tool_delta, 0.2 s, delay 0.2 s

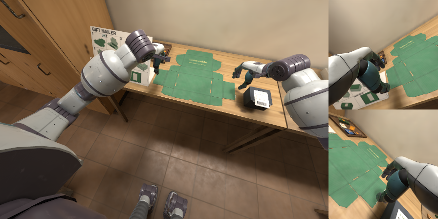R 430 522 500, -2 100 10, -8 -10 99, 59, tips 22 18 153, 30 97 155, 6 97 155. L -30 459 555, 3 99 17, -22 17 -96, 59, tips 22 -18 153, 30 -97 155, 6 -98 154. Base. Head 18 59. Camera 1436, 0 86 51, 100 0 0

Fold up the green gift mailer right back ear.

R474571536499499500470t500515500i500483500m500483500 L514409580508500496470t500485500i500517500m500518500 B500500500
